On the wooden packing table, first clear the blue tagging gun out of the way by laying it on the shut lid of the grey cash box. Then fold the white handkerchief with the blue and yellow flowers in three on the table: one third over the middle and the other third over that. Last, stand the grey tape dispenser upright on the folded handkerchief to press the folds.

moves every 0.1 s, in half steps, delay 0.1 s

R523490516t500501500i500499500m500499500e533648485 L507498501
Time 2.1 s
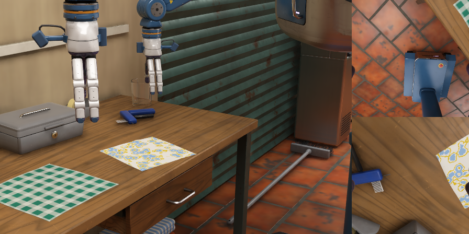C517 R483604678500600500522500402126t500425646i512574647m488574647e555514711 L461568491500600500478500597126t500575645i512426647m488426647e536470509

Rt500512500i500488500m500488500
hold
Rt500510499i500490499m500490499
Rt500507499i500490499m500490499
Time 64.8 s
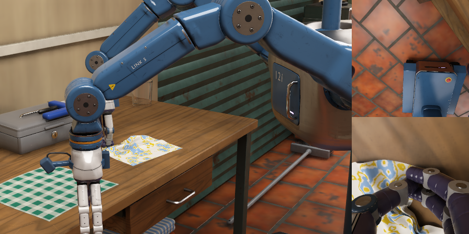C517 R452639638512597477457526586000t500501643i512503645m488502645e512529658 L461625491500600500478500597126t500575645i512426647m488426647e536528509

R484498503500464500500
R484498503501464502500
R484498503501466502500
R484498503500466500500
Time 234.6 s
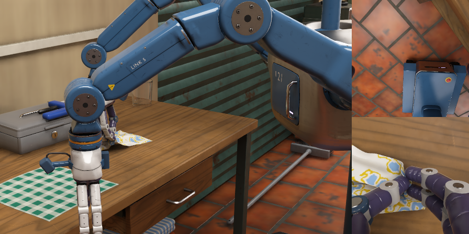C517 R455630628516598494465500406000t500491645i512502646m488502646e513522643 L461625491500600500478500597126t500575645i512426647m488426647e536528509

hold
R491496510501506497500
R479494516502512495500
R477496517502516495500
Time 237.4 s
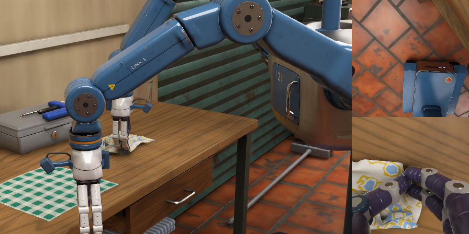C517 R466636623499600500486500401000t500491645i512502646m488502646e520514638 L461625491500600500478500597126t500575645i512426647m488426647e536528509

hold
hold
R506504504
R506510504497500499500
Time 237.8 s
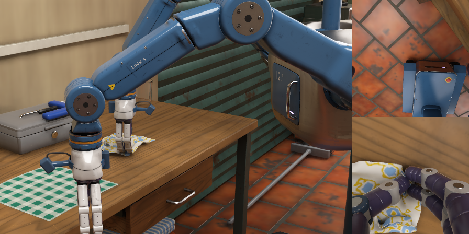C517 R467637623500600500489500401000t500491645i512502646m488502646e519514638 L461625491500600500478500597126t500575645i512426647m488426647e536528509

R506508504
R504502505
hold
hold
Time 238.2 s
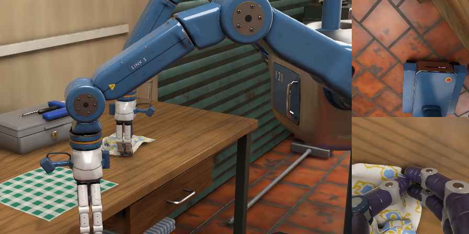C517 R467638623500600499489499401000t500491645i512502646m488502646e519515639 L461625491500600500478500597126t500575645i512426647m488426647e536528508

R504502498t500504498i500498499m500497499
R504502494t500496499i500508500m500507500
R503502492t500487501i500519501m500519501
R501500493t500484501i500521501m500520501
R500500496t500484501i500520501m500522501
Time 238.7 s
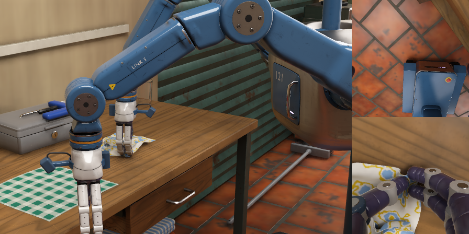C517 R467638621500600499489499401010t500484645i512512646m488511646e519514636 L461625491500600500478500597126t500575645i512426647m488426647e536528509

R501502497t500488500i500516500m500517500
R503502497t500491500i500512500m500513500
R503500497503500501500t500493501m500507500
R503500497t500501500i500499500m500497500
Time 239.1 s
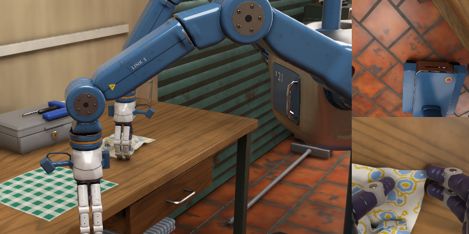C517 R467638620500600499489499401038t500473644i512527646m488529646e519515635 L461625491500600500478500597126t500575645i512426647m488426647e536528509

R503500497t500514497i500488498m500487498
Rt500524493i500480496m500480496
Rt500524491i500480495m500480495
Rt500513496i500487497m500488497
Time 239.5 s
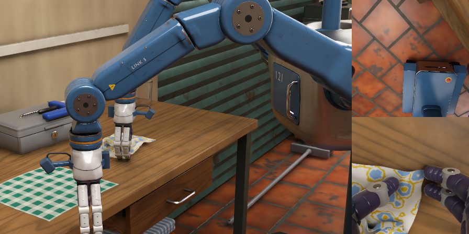C517 R467639619500600500489500401011t500488641i512516643m488516644e519515633 L461625491500600500478500597126t500575645i512426647m488426647e536528509

Rt500482507i500512504m500512504
Rt500478508
R503494501i500514504
R503474503t500492502i500508502m500508502
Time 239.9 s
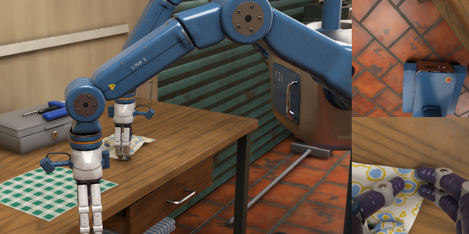C517 R467638619500600500489500401020t500481644i512518645m488518645e519515633 L461625491500600500478500597126t500575645i512426647m488426647e536528509

R502452505500496500500i500505501m500505501
R506454515500484500500i500502500m500501500
R510472522500472500500i500500499
R508484527500466500500i500499500
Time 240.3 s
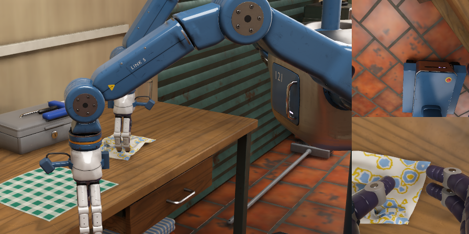C517 R467631620500600500497500400035t500474646i512526647m488526647e523510637 L461625491500600500478500597126t500575645i512426647m488426647e536528509

R508490529502466499500
R509492526502466499500
R509490526502466499500
R510490528500466500500
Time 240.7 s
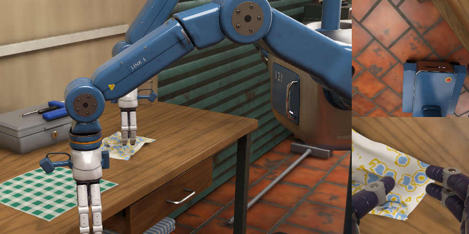C517 R468629625500600500523499403035t500474646i512525647m488525647e525509644 L461625491500600500478500597126t500575645i512426647m488426647e536528508

R510490528501466502500
R510490528503466501500
R509490526502468499500
R509490525502472499500
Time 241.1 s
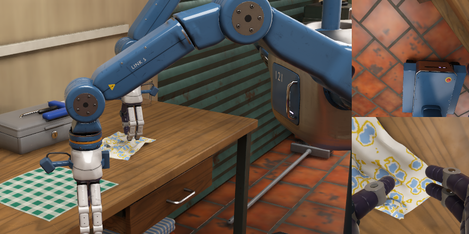C517 R470627631500600500547500412035t500474646i512525647m488525647e527509652 L461625491500600500478500597126t500575645i512426647m488426647e536528508

R508492523502476499500
R509494520502480499500
R509494516500486500500
R507496510501492502500
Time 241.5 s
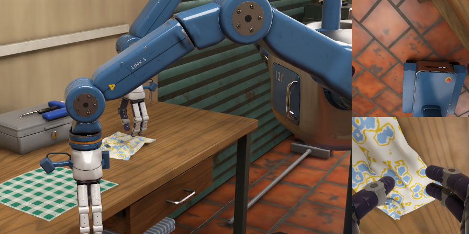C517 R471626634500600500562500421035t500474646i512525647m488525647e529509656 L461625491500600500478500597126t500575645i512426647m488426647e536528508

hold
hold
R505504507502490499500t500501500i500499500
R504512509499478498500t500506499i500496499m500496499
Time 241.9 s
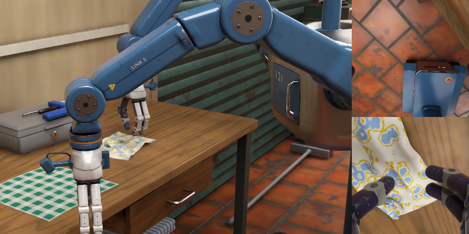C517 R471626635500600500564500423035t500474646i512525647m488525647e529509657 L461625491500600500478500597126t500575645i512426647m488426647e536528508

R505516511499470498500t500503500i500497500m500496500
R506516513500466500500t500506498i500495499m500495499
R505516511500468500500t500501500i500500501m500501500
R505516511500468500500t500499500i500501500m500500501
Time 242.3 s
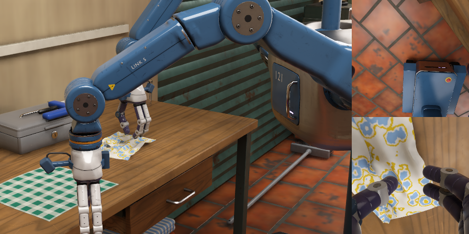C517 R471630636501600500580499440025t500479645i512521646m488521646e526512658 L461625491500600500478500597126t500575645i512426647m488426647e536528508

R505514511500472500500t500498501i500501500m500500501
R505512511500478500500
R504512509502482499500
R506512508502488499500
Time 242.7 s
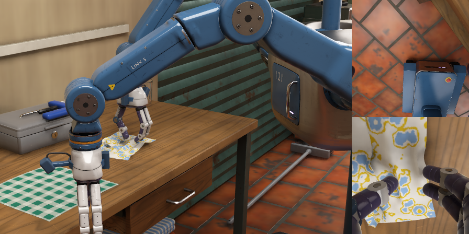C517 R470633637501600499590499457027t500477645i512522646m488522647e525514659 L461625491500600500478500597126t500575645i512426647m488426647e536528508

R507516506500492500500
R507518506
R505516507
R504514505
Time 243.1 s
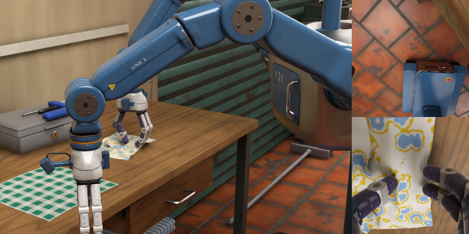C517 R471637638501600499592498462027t500477646i512522646m488521647e523516659 L461625491500600500478500597126t500575645i512426647m488426647e536528508

R506508504
hold
Rm500501500
hold
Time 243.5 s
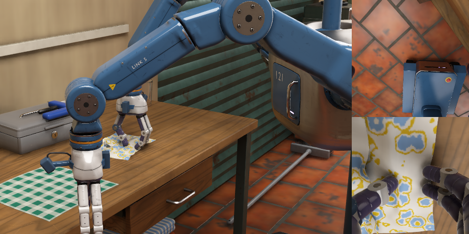C517 R470638638501600499592499462027t500478645i512522646m488521647e522516658 L461625491500600500478500597126t500575645i512426647m488426647e536528509

hold
R509496505
R509492505
R511492504
R514496502
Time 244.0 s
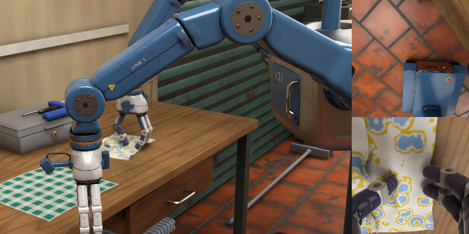C517 R471638637501600499592499462027t500477646i512522646m488522647e523516659 L461625491500600500478500597126t500575645i512426647m488426647e536528509

R512504503
R509508505
hold
hold
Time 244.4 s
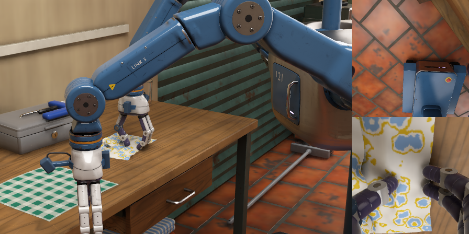C517 R472638637501600499592499462027t500477645i512522646m488522647e523516658 L461625491500600500478500597126t500575645i512426647m488426647e536528509

Rt500505500i500495500m500495500
R506502504501500497500
Rt500505500m500495500
Rt500505500i500495500m500495500
Rt500504500i500495500m500495500
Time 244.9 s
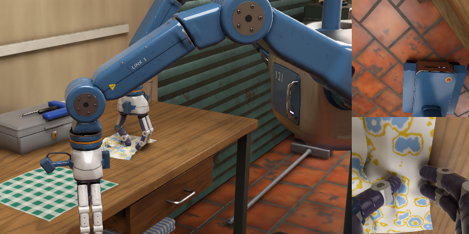C517 R472638637502600500592498462019t500482645i512518646m488518647e522516658 L461625491500600500478500597126t500575645i512426647m488426647e536528509

Rt500504500i500495500m500495500
Rt500504500i500495500m500495500
Rt500504500i500495500m500495500
Rt500504500i500495500m500495500
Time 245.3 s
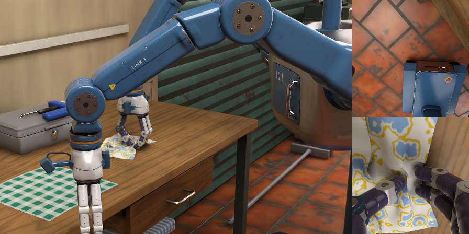C517 R472638637502600500592498462008t500487645i512512646m488512646e522516658 L461625491500600500478500597126t500575645i512426647m488426647e536528509

Rt500504500i500495500m500495500
Rt500504500i500495500m500495500
Rt500504500i500495500m500495500
Rt500505500i500495500m500494500
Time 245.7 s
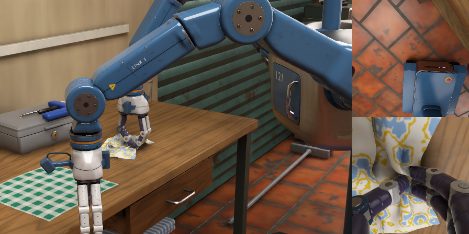C517 R472638637502600500592498462000t500490645i512507647m488508647e522516658 L461625491500600500478500597126t500575645i512426647m488426647e536528509

Rt500505500i500494500m500494500
Rt500502499i500497499m500498499
Rt500507497i500494497m500494497
Rt500511495i500491496m500491496
hold
